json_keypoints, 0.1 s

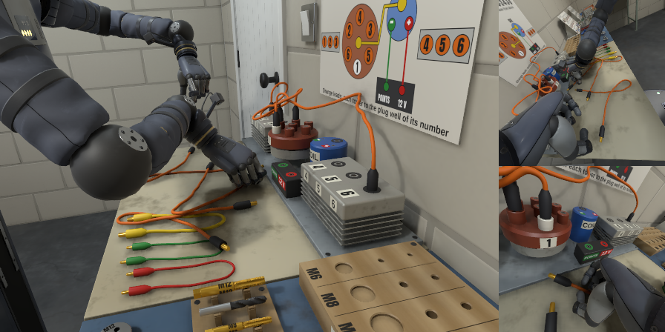R 501 -31 -1, 27 20 -94, 68 -74 3, 6, tips 18 32 107, 18 61 108, 7 44 74, -10 40 66, -22 39 59. L 393 243 142, -17 -6 -98, -35 94 0, 15, tips 17 -26 107, 17 -68 108, 7 -43 74, -10 -40 66, -22 -39 60. Base. Camera 372 -721 321, 18 91 -37, 98 -21 -6
{"right": {"points": [468.7, -55.3, 111.8, 492.6, -21.3, -1.5, 509.8, -40.1, -0.6], "thumb": [17.9, 32.1, 106.9], "index": [17.9, 61.4, 107.7], "middle": [6.6, 44.0, 74.0], "ring": [-9.7, 40.1, 66.0], "little": [-21.6, 38.9, 59.4]}, "left": {"points": [412.8, 249.9, 259.7, 386.6, 259.0, 141.7, 398.7, 226.7, 141.5], "thumb": [16.9, -26.2, 106.5], "index": [17.0, -68.2, 108.2], "middle": [6.6, -43.1, 74.1], "ring": [-10.2, -40.1, 66.5], "little": [-21.6, -38.9, 59.8]}, "base": [0.0, 0.0, 0.000]}

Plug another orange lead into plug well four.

{"right": {"points": [468.2, -55.0, 109.4, 492.3, -21.2, -3.9, 509.3, -39.8, -3.0], "thumb": [18.0, 32.1, 106.9], "index": [18.3, 61.7, 108.0], "middle": [6.6, 44.0, 74.1], "ring": [-9.8, 40.0, 65.7], "little": [-21.4, 38.9, 59.5]}, "left": {"points": [412.6, 250.2, 259.7, 386.5, 259.4, 141.7, 398.6, 226.8, 141.6], "thumb": [16.6, -26.0, 106.6], "index": [17.0, -68.4, 107.7], "middle": [6.6, -43.2, 73.4], "ring": [-10.3, -40.1, 66.4], "little": [-21.3, -38.8, 59.9]}}
